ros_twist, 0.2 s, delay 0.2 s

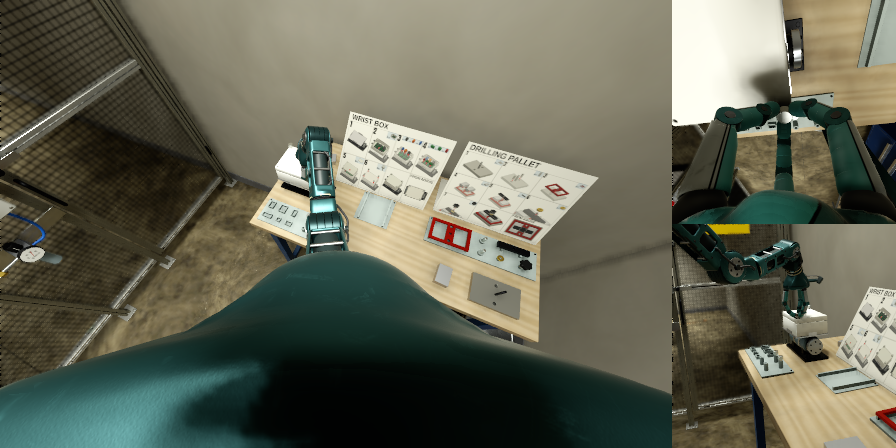R 641 95 177, 0 0 -100, -87 -49 0, 14, tips 0 -15 151, 13 8 151, -14 8 152. Base. Camera 94 1 853, 45 1 -89, 1 -100 0

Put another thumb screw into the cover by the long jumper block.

twist: {linear: {x: -0.002, y: -0.004, z: 0.001}, angular: {x: 0.00, y: 0.00, z: 0.51}}
gripper: {position: 0.019}
thumb: {thumb_x: 0.000, thumb_y: -0.012, thumb_z: -0.002}
index: {index_x: 0.003, index_y: 0.007, index_z: 0.001}
middle: {middle_x: -0.010, middle_y: 0.008, middle_z: -0.002}
cmd_vel: {linear: {x: 0.000, y: 0.000}, angular: {z: 0.00}}
